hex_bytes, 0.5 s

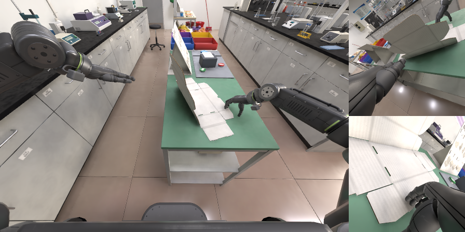R 318 455 446, 1 100 0, -64 1 77, 66, tips 13 0 105, 18 79 105, 4 78 105, -10 79 102, -23 78 90. L -210 258 340, 1 100 0, -58 0 -82, 26, tips 46 -87 63, 22 -120 81, 4 -130 85, -14 -119 86, -33 -103 71. Base. Head 0 48. Camera 1270, 0 75 67, 100 0 0

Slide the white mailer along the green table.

68755680C8087FC8F632C800800800800800800800800800800800800800800800800800800800800800AE8800800800800800800800800800800800800800800800800800800800800
